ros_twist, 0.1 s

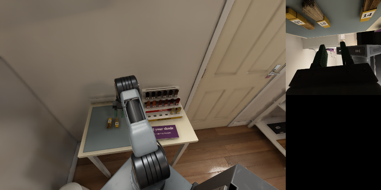R 451 -146 97, -44 59 -67, -75 -66 -9, 36. Base. Head -48 44. Camera -5 106 783, 48 -53 -70, -74 -67 0

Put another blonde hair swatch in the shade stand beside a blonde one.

twist: {linear: {x: 0.063, y: 0.075, z: -0.135}, angular: {x: -0.20, y: 0.17, z: 0.65}}
gripper: {position: 0.036}
cmd_vel: {linear: {x: 0.000, y: 0.000}, angular: {z: 0.00}}
head: {pan: 0.00, tilt: 0.00}
